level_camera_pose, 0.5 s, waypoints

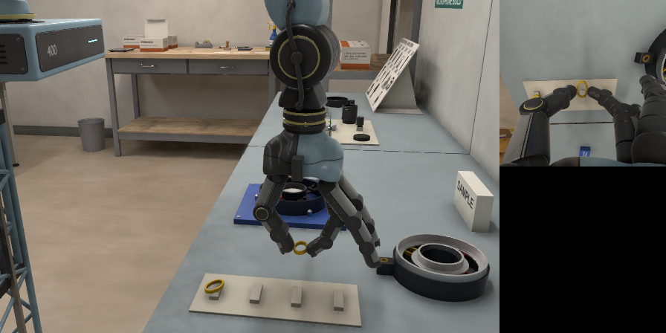R 76 340 646, 0 100 0, 97 0 -24, 17, tips 0 -23 176, 30 105 171, 0 18 178, -30 106 171. Base. Camera 413, 0 32 95, 100 1 0
R519585412500600500597500476017t500500500i500500500m500500500r500500500 B500500500

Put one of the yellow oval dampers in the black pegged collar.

R524582443500600500584500446002t500506498i500496502m500491497r500497502
